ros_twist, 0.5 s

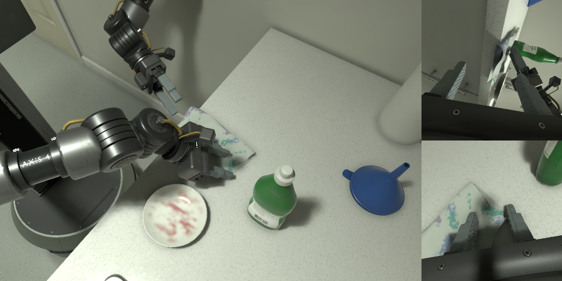R 676 184 19, 57 45 -69, 64 -77 2, 43. L 474 255 10, 91 -26 -31, 30 -8 95, 77. Camera 824 -94 651, -29 42 -86, 82 57 1

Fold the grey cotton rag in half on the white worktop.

right_twist: {linear: {x: -0.061, y: 0.004, z: 0.064}, angular: {x: 0.00, y: 0.02, z: 0.50}}
right_gripper: {position: 0.017}
left_twist: {linear: {x: 0.000, y: 0.000, z: 0.000}, angular: {x: 0.00, y: 0.00, z: 0.00}}
left_gripper: {position: 0.077}
